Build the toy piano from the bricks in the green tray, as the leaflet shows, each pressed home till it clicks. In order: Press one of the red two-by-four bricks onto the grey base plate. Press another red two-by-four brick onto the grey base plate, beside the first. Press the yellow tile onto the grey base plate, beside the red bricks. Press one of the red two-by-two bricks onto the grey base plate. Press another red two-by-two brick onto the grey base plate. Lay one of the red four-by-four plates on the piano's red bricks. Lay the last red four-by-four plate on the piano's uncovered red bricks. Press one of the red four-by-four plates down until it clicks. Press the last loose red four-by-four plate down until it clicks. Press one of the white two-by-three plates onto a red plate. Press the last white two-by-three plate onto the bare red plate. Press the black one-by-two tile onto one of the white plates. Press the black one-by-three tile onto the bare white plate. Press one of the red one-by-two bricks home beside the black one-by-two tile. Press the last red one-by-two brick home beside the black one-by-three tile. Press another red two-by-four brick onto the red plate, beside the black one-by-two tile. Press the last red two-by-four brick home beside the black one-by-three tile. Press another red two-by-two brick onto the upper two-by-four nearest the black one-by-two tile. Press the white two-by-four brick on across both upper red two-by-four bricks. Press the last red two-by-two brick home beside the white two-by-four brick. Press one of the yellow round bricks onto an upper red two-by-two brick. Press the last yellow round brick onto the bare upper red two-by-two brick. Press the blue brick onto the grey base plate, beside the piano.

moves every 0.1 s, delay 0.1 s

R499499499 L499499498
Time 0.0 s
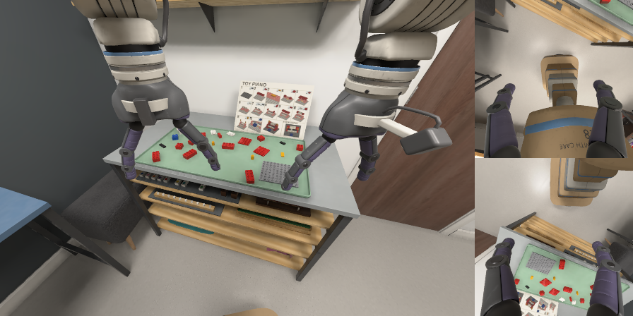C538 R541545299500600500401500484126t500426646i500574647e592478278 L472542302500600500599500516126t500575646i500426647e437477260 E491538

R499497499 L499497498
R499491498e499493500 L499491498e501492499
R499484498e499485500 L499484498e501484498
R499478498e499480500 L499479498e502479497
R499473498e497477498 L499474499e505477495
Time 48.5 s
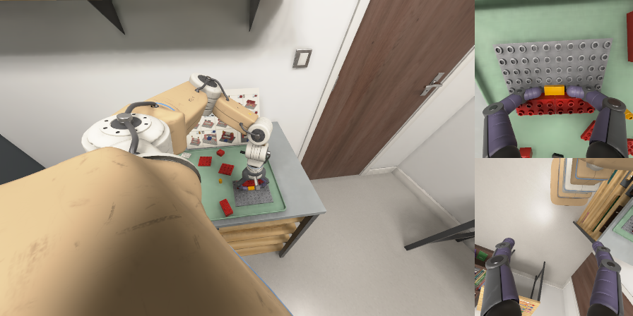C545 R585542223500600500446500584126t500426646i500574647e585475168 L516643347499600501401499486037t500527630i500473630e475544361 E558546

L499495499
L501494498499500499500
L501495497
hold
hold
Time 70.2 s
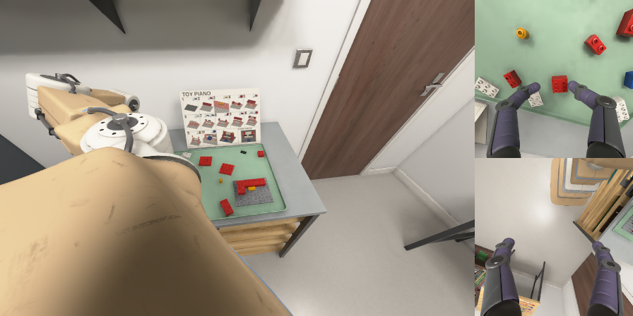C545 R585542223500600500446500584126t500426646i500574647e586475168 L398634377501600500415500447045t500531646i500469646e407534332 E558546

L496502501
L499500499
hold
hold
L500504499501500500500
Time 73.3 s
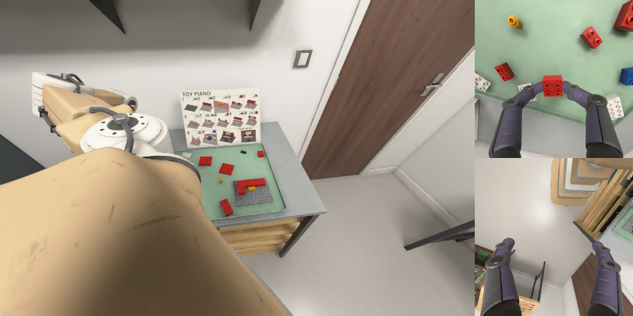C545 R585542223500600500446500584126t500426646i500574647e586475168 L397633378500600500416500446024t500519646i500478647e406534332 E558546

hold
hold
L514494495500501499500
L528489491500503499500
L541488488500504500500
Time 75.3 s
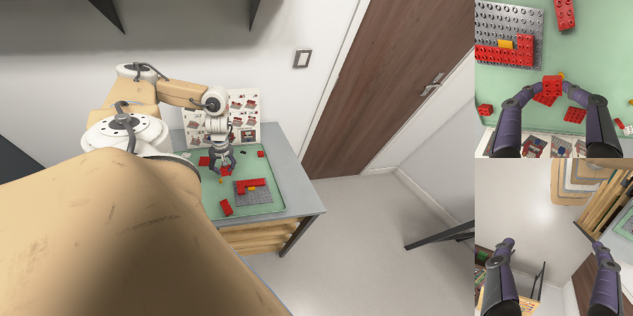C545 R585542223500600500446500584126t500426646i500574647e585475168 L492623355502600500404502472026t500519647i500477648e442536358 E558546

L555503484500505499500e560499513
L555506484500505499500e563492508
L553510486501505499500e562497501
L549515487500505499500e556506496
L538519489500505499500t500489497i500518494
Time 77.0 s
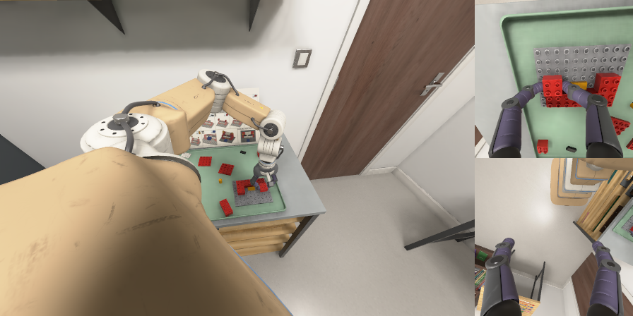C545 R585542223500600500446500584126t500426646i500574647e585475168 L527637347502600500401502486026t500520647i500477647e482541360 E558546

hold
L499500499
L500501499
L500502499
hold
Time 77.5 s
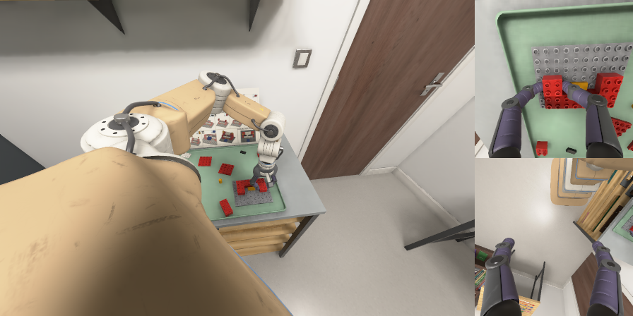C545 R585542223500600500446500584126t500426646i500574647e585475168 L527639347502600500401502486026t500520647i500477647e482542360 E558546

hold
L500499499t500492497i500514495
L500498499t500497499i500505499
Lt500501500i500499500
L499497499t500503500i500497500
L499492499t500505500i500495500
L500487499t500509499i500493499
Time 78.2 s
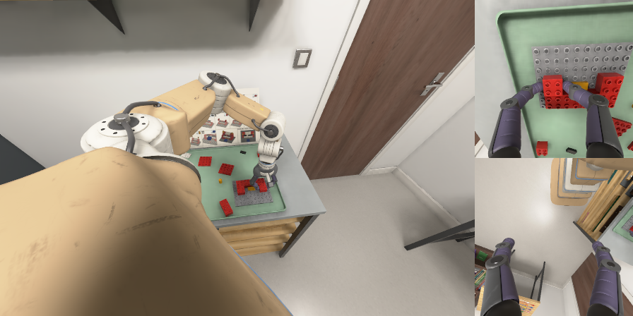C545 R585542223500600500446500584126t500426646i500574647e585475168 L527637347502600500401502486032t500523647i500474647e482541360 E558546

L501485499500500501500t500506499i500496499
L503486500499500502500t500503499i500500499
L510492503t500499500
L517496506t500499500
L515499506
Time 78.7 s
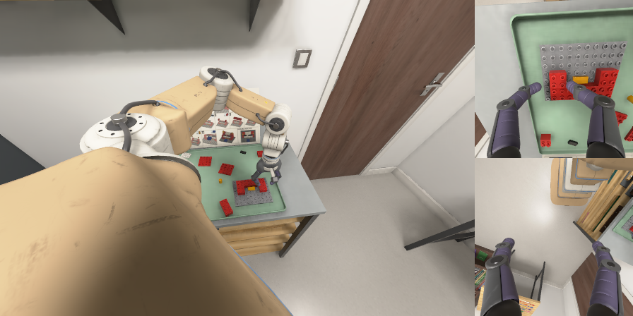C545 R585542223500600500446500584126t500426646i500574647e585475168 L532633349500600499401500486040t500528646i500472646e486539359 E558546

L510501503
L504503500
L500504499
L499505499
L500506499
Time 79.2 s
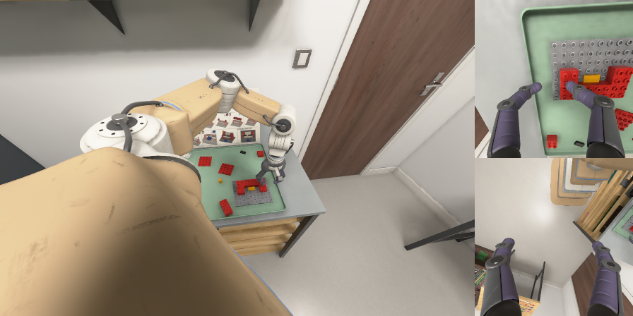C545 R585542223500600500446500584126t500426646i500574647e585475168 L535635350500600499401500486038t500527646i500472646e488540358 E558546

L500506499
L499507499
hold
Lt500502501
hold
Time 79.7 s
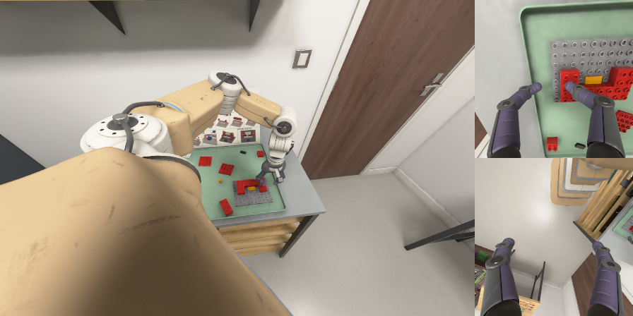C545 R585542223500600500446500584126t500426646i500574647e585475169 L535636350499600499401499486038t500527645i500472646e489541358 E558546

hold
L498506500t500503502
L498508499
L498508500
hold
hold
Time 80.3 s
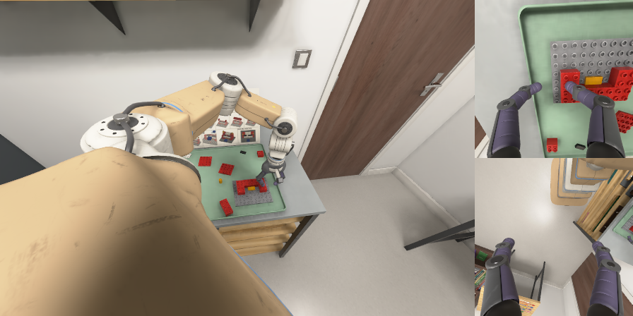C545 R585542224500600500446500584126t500426646i500574647e585475169 L535637350498600499401498486038t500527645i500472646e490541358 E558546

L498497500
L498487500t500504502
L499477500e496485503
L499474499t500500499
L499482498t500498499
hold
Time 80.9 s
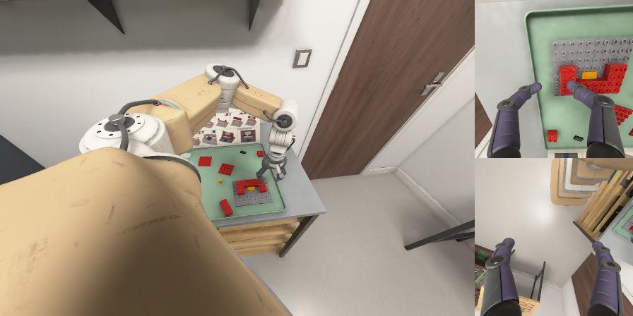C545 R584542223500600500446500584126t500426646i500574647e585475168 L534628350500600500401500486041t500530647i500472646e487536359 E558546

hold
hold
hold
hold
B502500495
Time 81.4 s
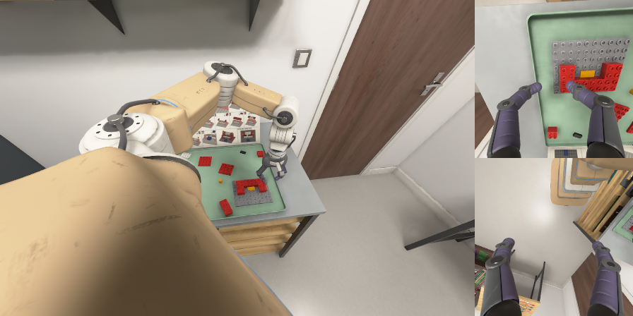C545 R585542223500600500446500584126t500426646i500574647e585475168 L535628350500600499401500486040t500528646i500472646e487536358 E558546

B508500480
B516499463
B520499453
B521499451
B517499459
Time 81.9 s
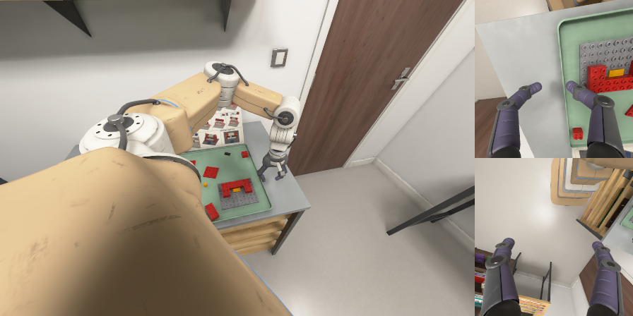C545 R585542223500600500446500584126t500426646i500574647e585475168 L535628350500600499401500486040t500528646i500472646e487536358 E558546

L497497498501500500500 B509500478
hold
hold
hold
hold
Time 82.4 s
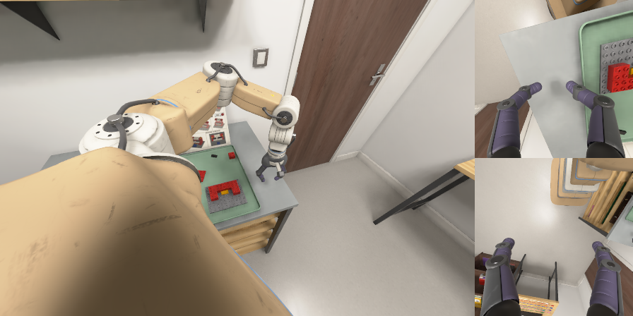C545 R584542223500600500446500584126t500426646i500574647e585475168 L535627350500600500401500486040t500528646i500472646e488536359 E558546

hold
hold
hold
hold
hold
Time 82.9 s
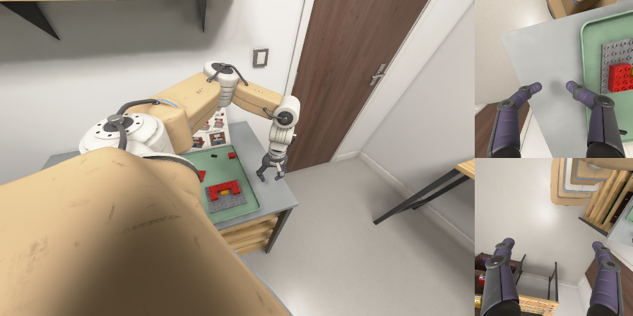C545 R584542223500600500446500584126t500426646i500574647e585475168 L534628350500600500401500486040t500528646i500472646e487536359 E558546

L491499510500508500500t500502500i500498500
L480500522500517500500t500503500i500497500
L471501531500524500500
L466502538500529500500
L464502542500532500500
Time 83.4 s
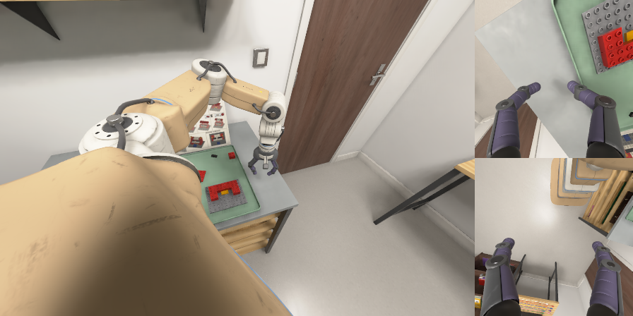C545 R585542223500600500446500584126t500426646i500574647e585475168 L523629363500600500402500520045t500531646i500470646e476535361 E558546

L465503541501532500500
L465503541501533500500e479495501
L464504541501533500500
L464504541501532500500
L465505540501532500500
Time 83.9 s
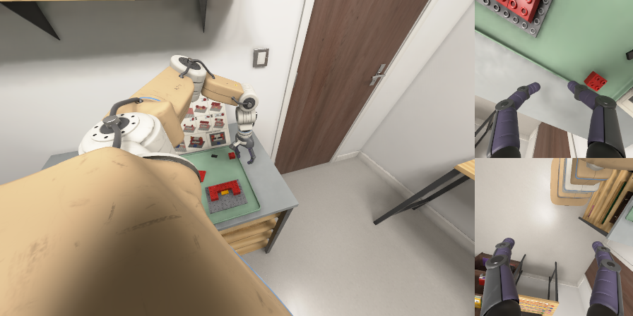C545 R585542223500600500446500584126t500426646i500574647e585475168 L502632388500600499435501576045t500531646i500469646e464534362 E558546

L471505533501533500500
L479504524501531500500
L486504516501524501500e505508499
L491504509501516501500e504511499
L496501503501507500500e502506500
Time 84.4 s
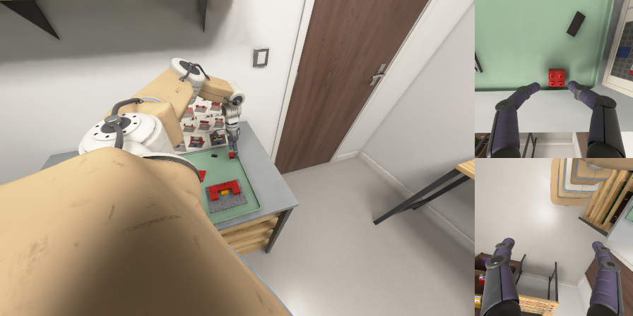C545 R585542223500600500446500584126t500426646i500574647e585475168 L493635398500600499472501596045t500531646i500469646e464537362 E558546

hold
hold
hold
hold
L500504498
L500510497
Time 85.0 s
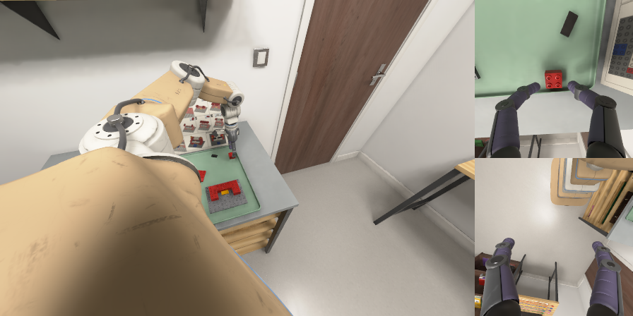C545 R585542223500600500446500584126t500426646i500574647e585475168 L493636399500600500473500596045t500531646i500469646e464537362 E558546

L499511497
L499509498
L500506498
L500502498
hold
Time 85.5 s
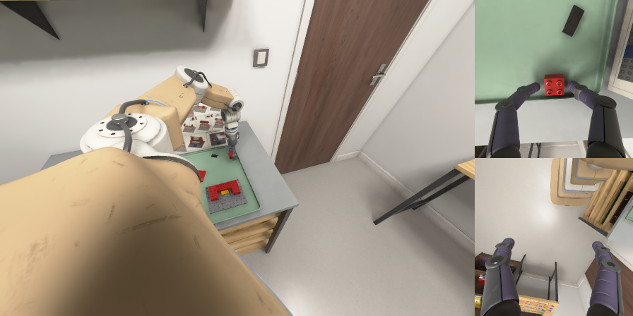C545 R585542223500600500446500584126t500426646i500574647e585475168 L493641398500600500473500596045t500531646i500469646e465540362 E558546

hold
Lt500495500i500505500
hold
Lt500494500
Lt500494500i500505500
Lt500494500i500505500
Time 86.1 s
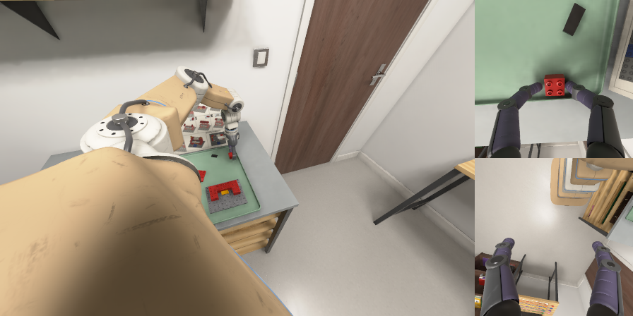C545 R585542223500600500446500584126t500426646i500574647e585475168 L493641399500600500473500596034t500525646i500474646e465540362 E558546

Lt500494500
Lt500497500i500505500
Lt500497499i500504499
Lt500494497i500509497
Lt500491496i500513495
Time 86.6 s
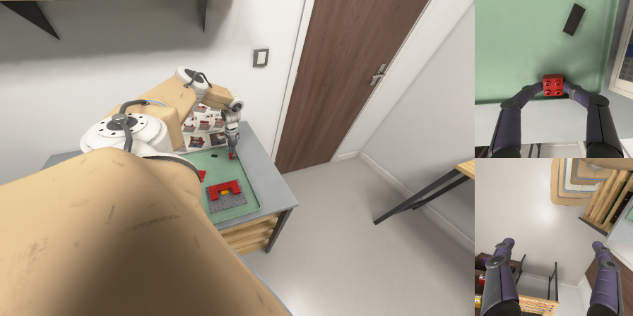C545 R585542223500600500446500584126t500426646i500574647e585475168 L493641399500600500473500596028t500522646i500477647e465540362 E558546

hold
Lt500491497i500513496
L500496499
L499491499
L499487498
L500482498
